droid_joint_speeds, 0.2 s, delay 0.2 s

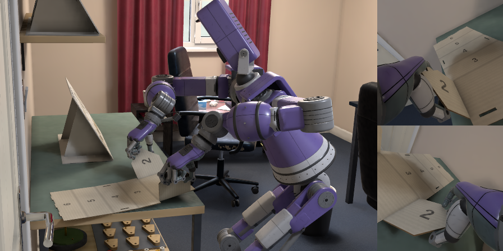R joints 120 22 -91 111 51 -69 62, 507 79 881, 6 1 -100, 83 55 6, 25, tips 18 19 106, 16 75 107, 6 43 75, -10 40 67. L joints 84 105 -59 135 61 -52 65, 415 365 890, 4 -11 -99, -96 -28 -1, 27, tips 17 -18 106, 16 -77 107, 6 -44 74, -10 -40 66. Torso joints 328. Base. Camera 639 1829 1460, -17 -95 -25, -99 16 3

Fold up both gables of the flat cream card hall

[-0.04, 0.18, -0.09, 0.03, -0.20, 0.26, -0.04, 0.74, -0.005, -0.003, -0.002, 0.000, 0.000, 0.000, -0.005, -0.001, -0.001, 0.000, 0.000, 0.000, -0.03, -0.07, -0.03, -0.06, -0.07, 0.01, 0.02, 0.73, 0.000, 0.000, 0.000, 0.000, 0.000, 0.000, 0.000, 0.000, 0.000, 0.000, 0.000, 0.000, 0.007, 0.000, 0.000, 0.00]
